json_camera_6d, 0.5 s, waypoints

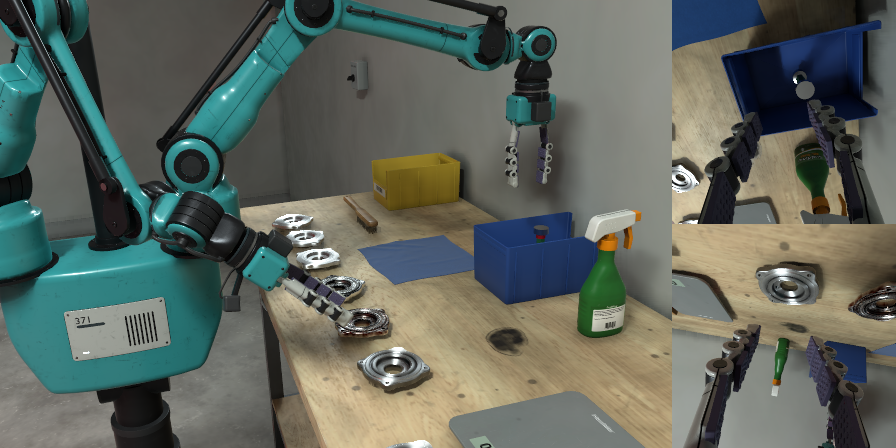R 0 128 994, 79 53 32, -18 -31 94, 52. L 386 -98 1281, 5 95 32, 96 -13 24, 51. Camera 581, -5 -95 -32
{"right": {"position": [0.000, 0.128, 0.994], "rotation": [-0.590, 0.793, 0.148, -0.177, -0.307, 0.935], "gripper": 0.052}, "left": {"position": [0.386, -0.098, 1.281], "rotation": [-0.264, -0.294, 0.919, 0.963, -0.130, 0.235], "gripper": 0.051}}

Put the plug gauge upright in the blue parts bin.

{"done": true}
